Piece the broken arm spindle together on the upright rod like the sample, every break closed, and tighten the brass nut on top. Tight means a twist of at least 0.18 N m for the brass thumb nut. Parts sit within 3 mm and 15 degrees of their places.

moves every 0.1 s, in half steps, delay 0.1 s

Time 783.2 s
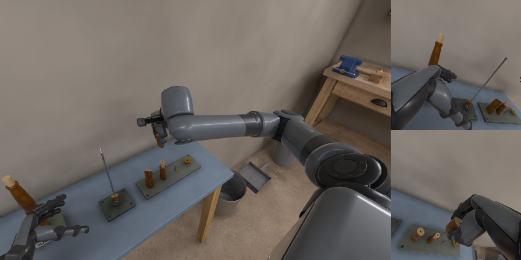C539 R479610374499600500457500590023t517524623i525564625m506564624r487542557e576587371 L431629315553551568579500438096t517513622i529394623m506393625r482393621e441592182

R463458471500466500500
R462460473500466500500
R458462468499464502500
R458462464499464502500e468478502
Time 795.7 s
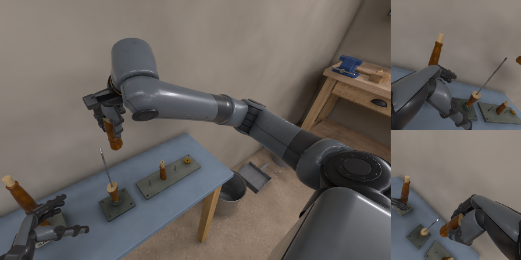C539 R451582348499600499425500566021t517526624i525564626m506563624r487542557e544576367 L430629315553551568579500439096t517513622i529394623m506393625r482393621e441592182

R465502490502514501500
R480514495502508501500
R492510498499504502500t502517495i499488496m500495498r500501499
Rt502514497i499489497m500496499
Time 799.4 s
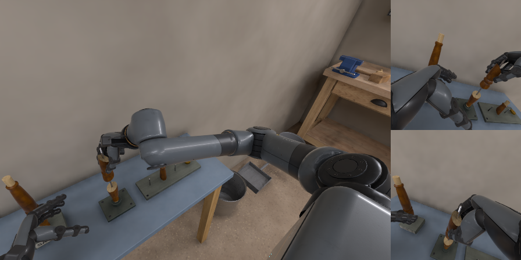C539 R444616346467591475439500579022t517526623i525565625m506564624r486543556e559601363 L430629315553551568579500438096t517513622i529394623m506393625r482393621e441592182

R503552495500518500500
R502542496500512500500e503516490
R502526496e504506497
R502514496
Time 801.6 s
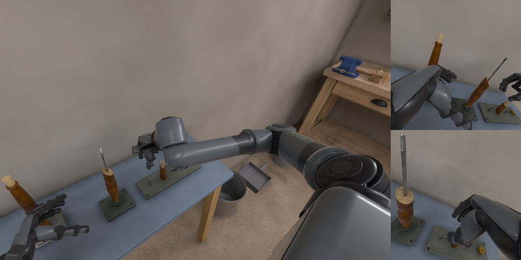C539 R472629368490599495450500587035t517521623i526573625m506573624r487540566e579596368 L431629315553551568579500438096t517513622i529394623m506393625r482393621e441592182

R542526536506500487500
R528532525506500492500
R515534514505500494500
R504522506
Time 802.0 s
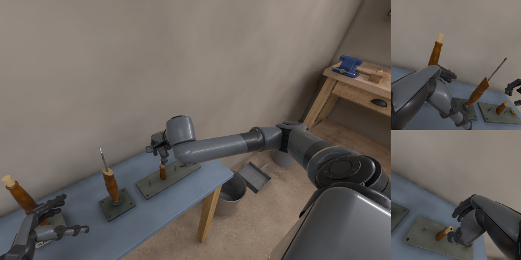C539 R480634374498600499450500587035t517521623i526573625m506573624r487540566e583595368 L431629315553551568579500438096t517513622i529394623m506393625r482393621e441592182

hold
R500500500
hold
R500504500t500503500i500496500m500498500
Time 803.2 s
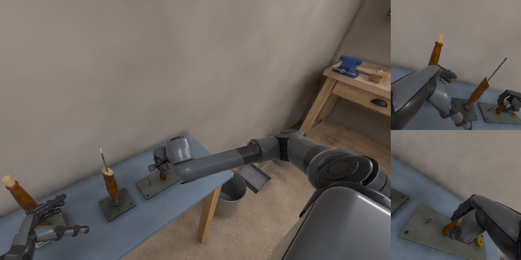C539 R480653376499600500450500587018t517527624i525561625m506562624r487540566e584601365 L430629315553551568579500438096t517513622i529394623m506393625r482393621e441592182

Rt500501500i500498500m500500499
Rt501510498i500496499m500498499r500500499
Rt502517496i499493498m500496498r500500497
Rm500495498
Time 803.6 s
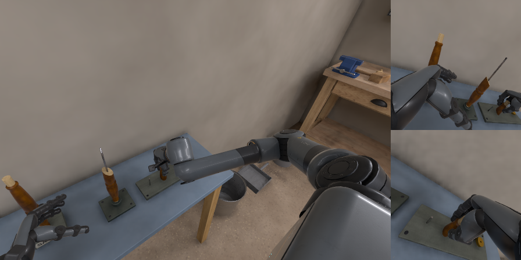C539 R480653376499600500450500587017t516527624i525560625m506561624r487540566e584601365 L430629315553551568579500438096t517513622i529394623m506393625r482393621e441592182

Rt502516496i499492497m500494498r500500497
R500498500i499491497r500500497
R500488500500496500500t502516496
R500472500500492500500r500500497
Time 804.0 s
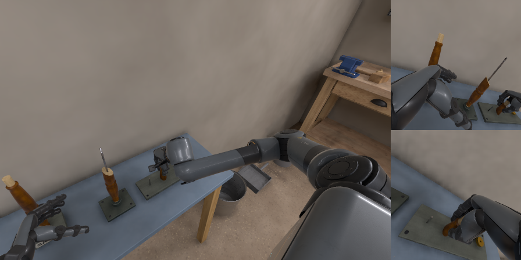C539 R480652376499600500449500586015t517529624i525560625m506560624r487540562e584600365 L430629315553551568579500438096t517513622i529394623m506393625r482393621e441592182

R498450499500486500500t502517495m500494497r500500497
R496430498500480500500
R492414494500474500500i499490497m500493497r500501498
R486402489498472499500t502518495r500501498e499450520
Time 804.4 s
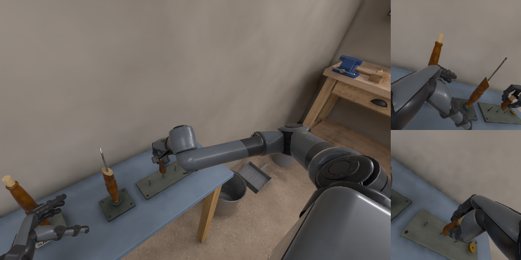C539 R479638375499600500437499578015t517529624i525560625m506560624r487541559e586594367 L431629315553551568579500438096t517513622i529394623m506393625r482393621e441592182

R475402479498474499500e486452520
R467406471500474500500t502520494i499489496m500492497r500501499
R465412467500474500500
R467412468500474500500r500501499
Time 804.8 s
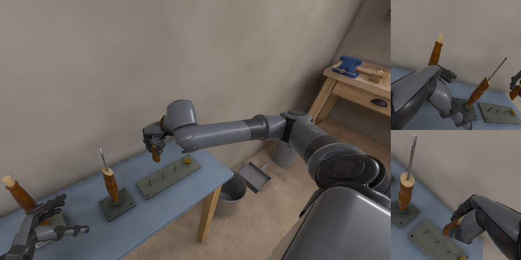C539 R474620370499600500425500566014t516529624i525560625m506560624r487542557e583587370 L430629315553551568579500438096t517513622i529394623m506393625r482393621e441592182

R464412469500474500500
R462410468500476500500
R459414465498474499500
R455422460498474499500
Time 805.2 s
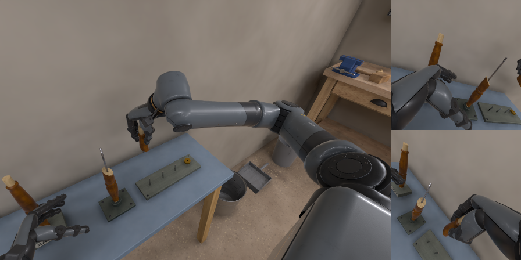C539 R465599362500600500412500548014t516529624i525560625m506560624r486542556e571579373 L431629315553551568579500438096t517513622i529394623m506393625r482393621e441592182

R448428455499474502500
R442436454499474502500
R440450453500476500500e435470491
R445466453500480500500
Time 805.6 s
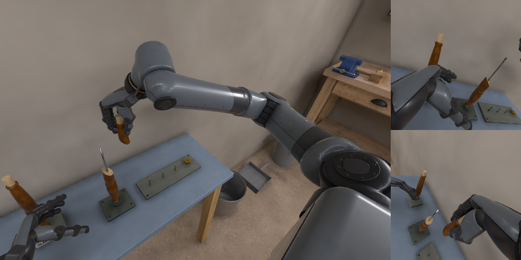C539 R455586354500600499405500532014t516529624i525560625m506560624r486542556e560574372 L431629315553551568579500438096t517513622i529394623m506393625r482393621e441592182

R451482459499482502500
R458492467499484502500
R474508481502488501500
R488520492
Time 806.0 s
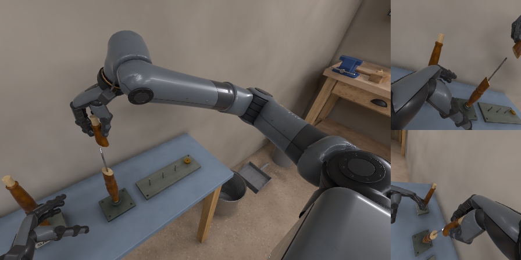C539 R444583345500600500402500518014t516529624i525560625m506560624r486542556e547571369 L430629315553551568579500439096t517513622i529394623m506393625r482393621e441592182

R496516498499498502500
hold
hold
hold
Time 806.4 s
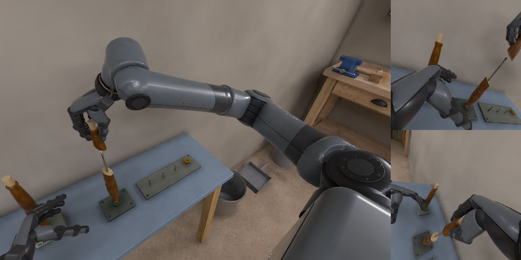C539 R444585345500600499402500518014t516529624i525560625m506560624r486542556e547572369 L431629315553551568579500438096t517513622i529394623m506393625r482393621e441592182

hold
R500502500
R497506501
R497510501
R497510501
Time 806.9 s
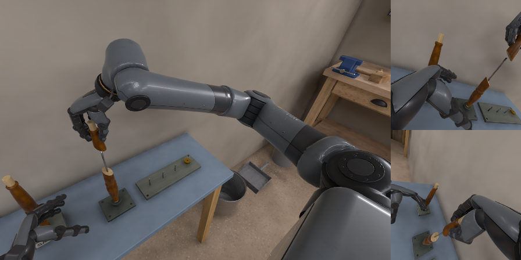C539 R443586345500600499402500518014t516529624i525560625m506560624r486542556e547572369 L431629315553551568579500438096t517513622i529394623m506393625r482393621e441592182

R500510500
R502512501
R502512501
R501512498
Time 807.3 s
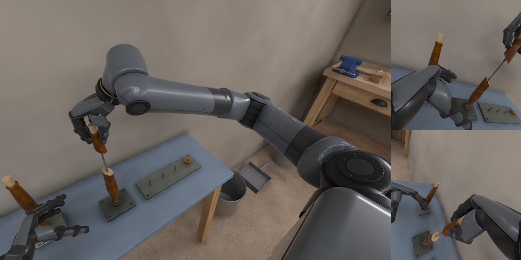C539 R443589345500600499402500518014t516529624i525560625m506560624r486542556e548573369 L431629315553551568579500438096t517513622i529394623m506393625r482393621e441592182

R501510498
R502510501
hold
hold
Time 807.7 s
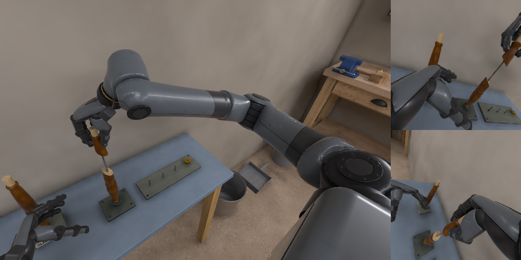C539 R444591345500600499402500518014t516529624i525560625m506560624r486542556e548575369 L430629315553551568579500438096t517513622i529394623m506393625r482393621e441592182

hold
R503520499500494500500
R504544497500488500500t504520494i499488496
R503558499500484500500
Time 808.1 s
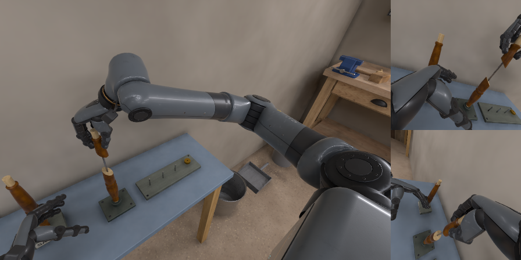C539 R444594345499600499401499514014t516529624i525560625m506561624r486542556e549576369 L430629315553551568579500438096t517513622i529394623m506393625r482393621e441592182

R499562502500484500500
R500558500500486500500
R501552498500488500500
R501542498500492500500
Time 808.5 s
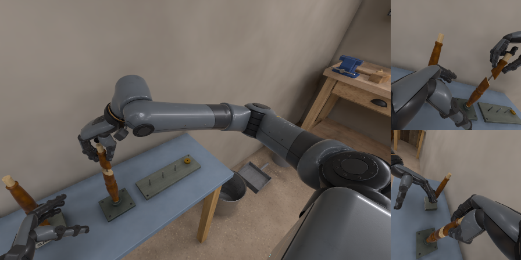C539 R444606345500600499400500504014t517529624i525560625m506560624r486542556e552582369 L431629315553551568579500438096t517513622i529394623m506393625r482393621e441592182

R500534500500496500500
R502522501500498500500
R502510501
R500506500t502519494m500490496
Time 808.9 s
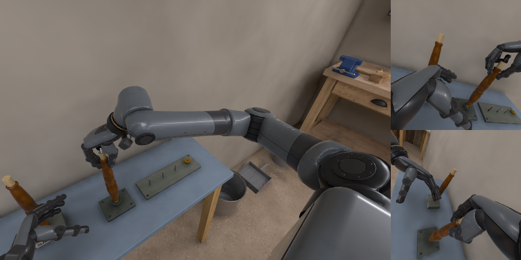C539 R444612345499600499400499500012t517531623i525558625m506560624r486542556e553585368 L431629315553551568579500438096t517513622i529394623m506393625r482393621e441592182

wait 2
Rt501515496i499492497m500493497
Rt500506499i500497499m500497499
R499504502t500501500i500500499m500501500
R500502504t500499500i500501500
R500498518i500502500m500502500
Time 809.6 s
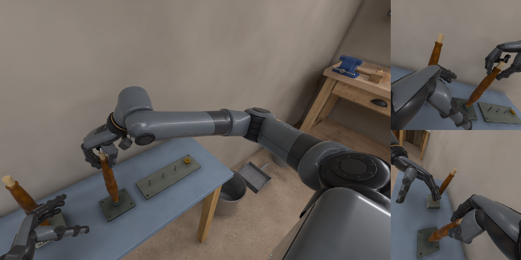C539 R444612345499600499400499500016t517528624i525560625m506561625r486542556e553585368 L431629315553551568579500438096t517513622i529394623m506393625r482393621e441592182

R502494537t500499499i500502500m500502500
R515500556t500496499i501505499m500506500r500499502e524488510
R530512566t500490500i501513499m500511500r500499505
R553528566t500489500i501515500m500513500r500500506
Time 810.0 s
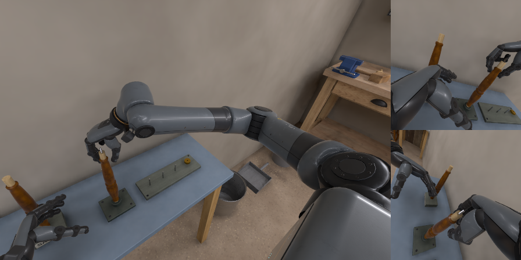C539 R446613354500600499400500500023t517525623i525565624m506565625r487542557e558584370 L430629315553551568579500438096t517513622i529394623m506393625r482393621e441592182

R571542559t500493500i501510500r500499505
R578550554r500499505
R579554552r500499504
R578548551
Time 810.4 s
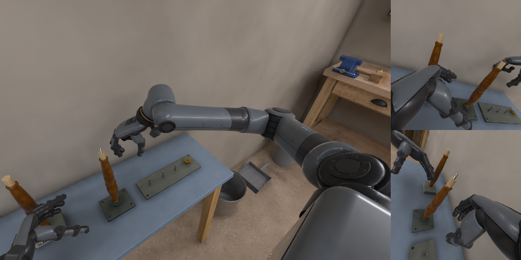C539 R459621365499600499400499501043t517517624i526577624m506576625r487541563e572586371 L430629315553551568579500438096t517513622i529394623m506393625r482393621e441592182

R578542554r500500502
R578542554
R577546553e567484490
R574546554e561480489
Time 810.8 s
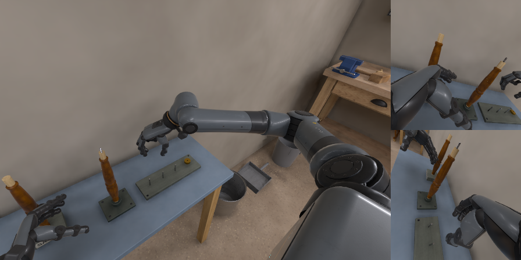C539 R476630377499600499400499500044t517516623i526577624m506577625r487541567e589586369 L430629315553551568579500438096t517513622i529394623m506393625r482393621e441592182

R574546554
R578548555
R578550554
R568550544
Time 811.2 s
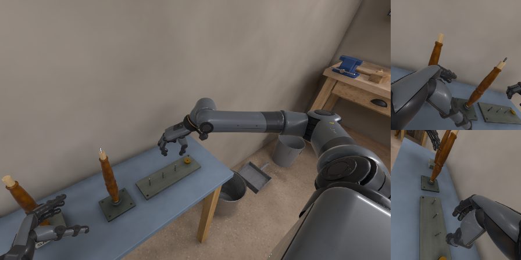C539 R495642390499600499400499500044t517516623i526577624m506577625r487541567e605581366 L430629315553551568579500438096t517513622i529394623m506393625r482393621e441592182

R554548535
R534548521
R518546513
R506528505
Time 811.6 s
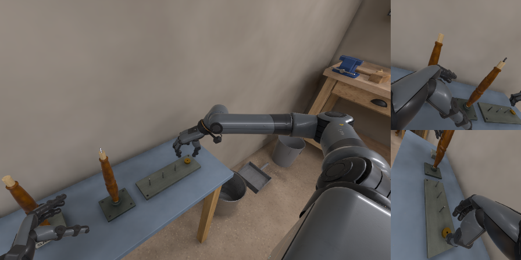C539 R505653396499600499400499500044t517516623i526577624m506577625r487541567e608583364 L431629315553551568579500438096t517513622i529394623m506393625r482393621e441592182

hold
hold
hold
hold
R499514502t500503500i500498500m500497500
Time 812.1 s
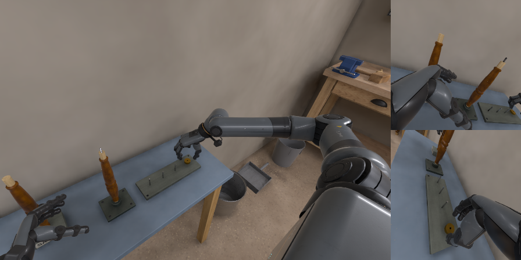C539 R505655397500600499400500500044t517516623i526577624m506577625r487541567e608583364 L430629315553551568579500438096t517513622i529394623m506393625r482393621e441592182

R498526504t500505500i500496500m500494500
R499530502i500496500
R500524500t500504500i500496500m500494500
R500518500t500504500i500496500m500494500
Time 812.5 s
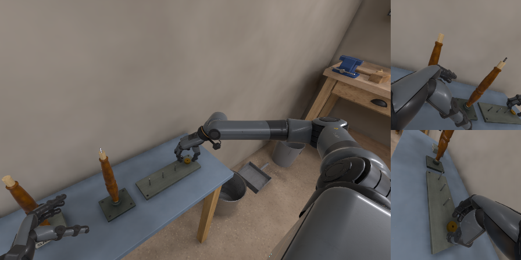C539 R505661397500600499400500500034t517521624i526573624m506571625r487541567e606587364 L430629315553551568579500438096t517513622i529394623m506393625r482393621e441592182

R500510500i500496500m500494500
R498506499t499504500i500496500m500494500
Rt499504500i500496500m500494500
Rt500505500i500496500m500494500
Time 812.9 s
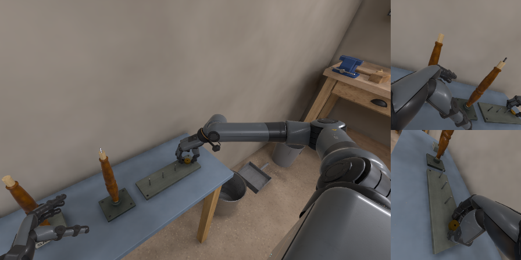C539 R505662397500600499400500501026t517524624i525568624m506563625r487541567e606587364 L431629315553551568579500438096t517513622i529394623m506393625r482393621e441592182

Rt500502500i500496500m500494500
R500502500t500500499i500496500m500500499
Ri500496500
Rt500501500i500496500
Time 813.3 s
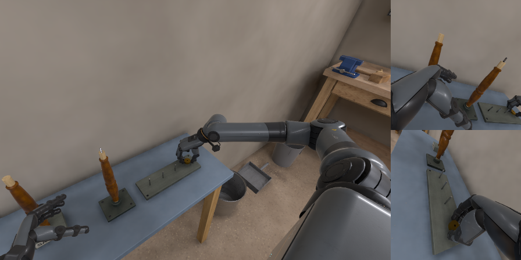C539 R505662397500600499400500500023t517523624i525564624m506562625r487541567e606587364 L430629315553551568579500438096t517513622i529394623m506393625r482393621e441592182

R502500501i500496500
R502494501500494500500t500507499i500498499m500496499r500500499
R501484503500490500500t501515497i500495498m500493498r500500497
R496466500500484500500t502518495i500494497m500492497
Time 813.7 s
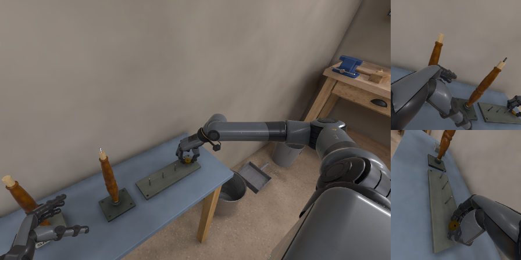C539 R505661397500600499400500498021t517524624i525562625m506562624r487541566e606587364 L430629315553551568579500438096t517513622i529394623m506393625r482393621e441592182

R492450494500478500500t501514496i500494498m500494497r500500497
R477430482500480500500t501515496i499492498m500491497r500500497
R463416471500486500500t501516496i499491498r500500497e485474513
R456414463498492499500t502517496m500490497r500500497e482472514
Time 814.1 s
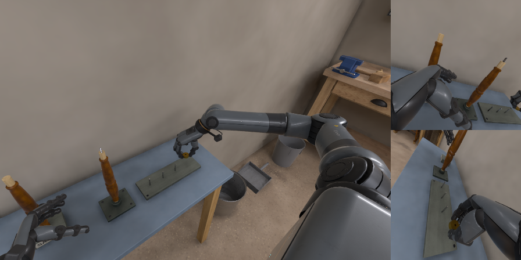C539 R500646394500600500401499483019t517526623i525562624m506561625r487541562e604582366 L431629315553551568579500438096t517513622i529394623m506393625r482393621e441592182

R453418459498494499500i499491497m500490496r500500497
R453420459t502518495
R452420461500498500500t502519495r500501497
R451422459500498500500
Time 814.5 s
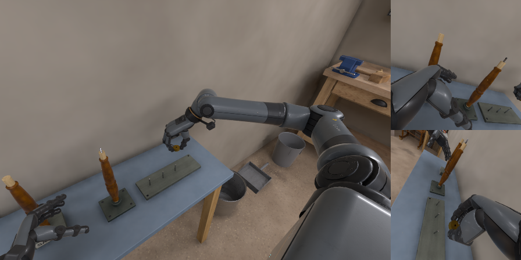C539 R491631387500600499402500480019t517526623i525562624m506561625r487541559e600579368 L430629315553551568579500438096t517513622i529394623m506393625r482393621e441592182

R451422454500496500500t502520494i499491497
R454424453m500490495r500501499
R452424452500498500500
R446426451500498500500
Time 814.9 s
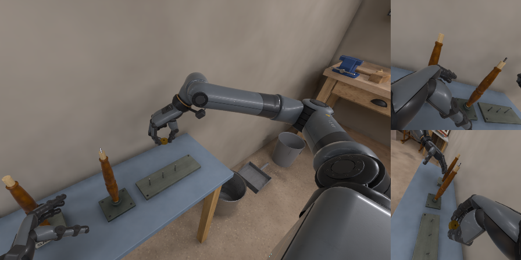C539 R480612376500600499402500478019t517526623i525562624m506561625r487542557e590576371 L431629315553551568579500438096t517513622i529394623m506393625r482393621e441592182

R439430451500496500500
R435438446e429484510
R431442440499498502500e426482506
R430452437499498502500
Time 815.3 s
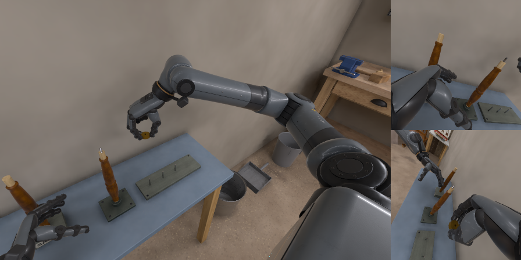C539 R466598364500600499403500476019t517526623i525562624m506561625r486542557e575573374 L430629315553551568579500438096t517513622i529394623m506393625r482393621e441592182

R430460437500496500500
R437468443
R443474448499498502500
R450482456
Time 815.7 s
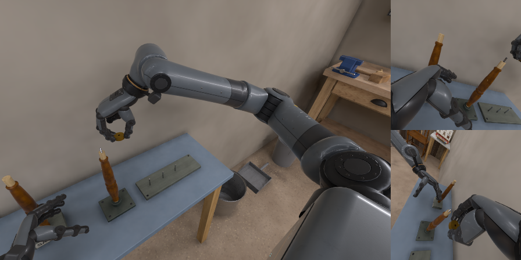C539 R453592353501600499403501474019t517526623i525562624m506561625r486542557e561571373 L430629315553551568579500439096t517513622i529394623m506393625r482393621e441592182

R458488464
R470498474502498501500
R481506484
R492506494
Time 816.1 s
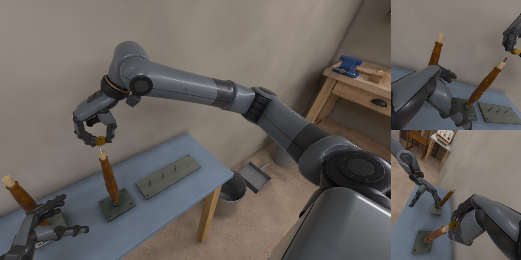C539 R445590346500600499404500473019t517526623i525562624m506561625r486542557e551570370 L430629315553551568579500438096t517513622i529394623m506393625r482393621e441592182

R498502499
hold
hold
hold
R500504500
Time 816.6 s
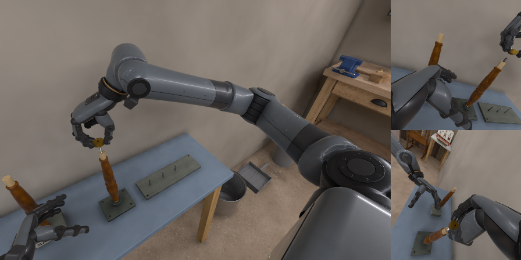C539 R444591345500600499404500473019t517526623i525562624m506561625r486542557e550570370 L430629315553551568579500438096t517513622i529394623m506393625r482393621e441592182

R500508500
R500508500
R500508500
R500510500
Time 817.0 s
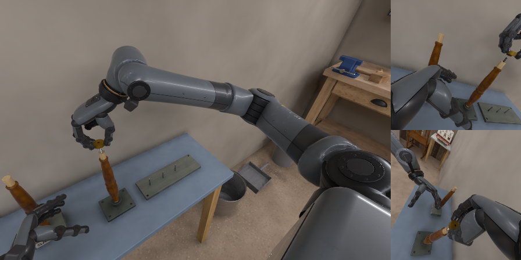C539 R444592345500600499404500473019t517526623i525562624m506561625r486542557e550571370 L430629315553551568579500438096t517513622i529394623m506393625r482393621e441592182

R500512500
R500512500
R500512500
R500510500
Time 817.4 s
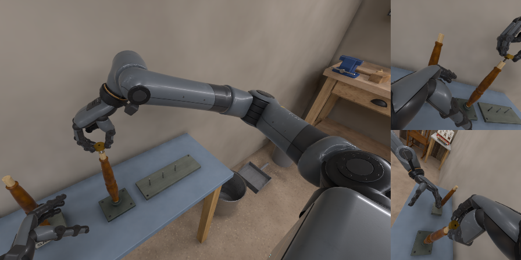C539 R444595345500600499404500473019t517526623i525562624m506561625r486542557e551572370 L430629315553551568579500438096t517513622i529394623m506393625r482393621e441592182

R502510501
hold
hold
hold
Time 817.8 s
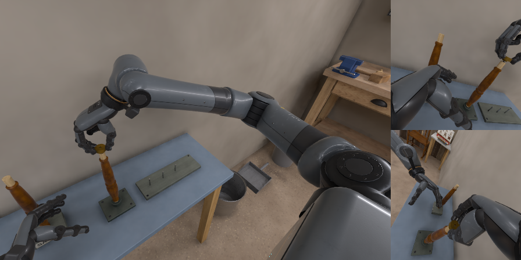C539 R444597345500600499404500473019t517526623i525562624m506561624r486542557e551573370 L430629315553551568579500438096t517513622i529394623m506393625r482393621e441592182

R500500500500532500500
R500500500500566500500
R501500498500588500500
R500500500500600500500
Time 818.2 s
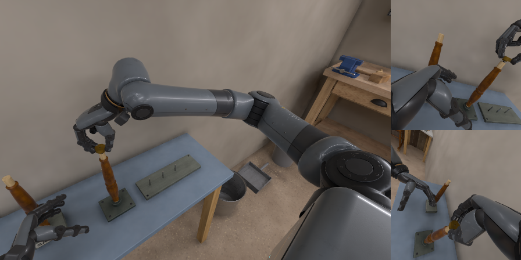C539 R444597345500600499400500505019t517526623i525562624m506561624r486542557e552573370 L430629315553551568579500438096t517513622i529394623m506393625r482393621e441592182

R500500500500606500500e454484484
R501500498500606500500
R501500498500596500500
R501498498501578498500
